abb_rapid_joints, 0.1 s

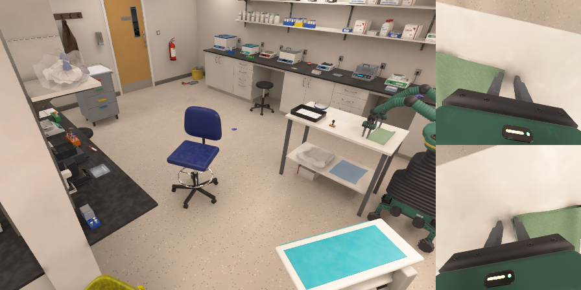R joints 3 60 10 76 -12 45 -79, 587 -166 15, -1 0 -100, -100 1 1, 30. L joints 2 61 13 75 -16 46 -74, 590 144 15, 0 0 -100, 100 -1 0, 30. Torso joints 707. Base. Camera 2 2654 1261, 62 -57 -54, -68 -74 0
T_ROB_R: MoveAbsJ [2.6,59.7,9.6,76.5,-11.6,45.0,-79.1], vmax, fine, tool0;
T_ROB_R: g_MoveTo 30.0;
T_ROB_L: MoveAbsJ [2.3,60.5,13.3,75.5,-16.5,45.8,-74.4], vmax, fine, tool0;
T_ROB_L: g_MoveTo 30.0;
Set_torso [707.2];
Set_base [0.0,0.0,0.0];

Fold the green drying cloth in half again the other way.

T_ROB_R: MoveAbsJ [2.1,57.5,8.6,78.1,-10.1,44.7,-80.0], vmax, fine, tool0;
T_ROB_R: g_MoveTo 36.9;
T_ROB_L: MoveAbsJ [2.4,58.8,13.5,76.2,-16.3,46.9,-74.5], vmax, fine, tool0;
T_ROB_L: g_MoveTo 36.0;
Set_base [0.0,-0.1,0.0];
